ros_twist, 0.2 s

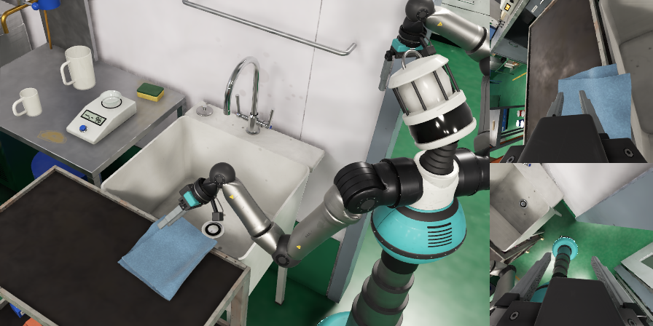R 334 -61 1287, 0 0 -100, 0 -100 0, 80. L 226 622 977, 3 69 -72, 59 -60 -55, 30. Camera -708 677 2072, 70 -21 -68, -24 -97 4

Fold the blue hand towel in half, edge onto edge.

right_twist: {linear: {x: 0.000, y: 0.000, z: 0.000}, angular: {x: 0.00, y: 0.00, z: 0.00}}
right_gripper: {position: 0.080}
left_twist: {linear: {x: 0.075, y: -0.068, z: 0.036}, angular: {x: 0.39, y: 0.27, z: -0.04}}
left_gripper: {position: 0.030}
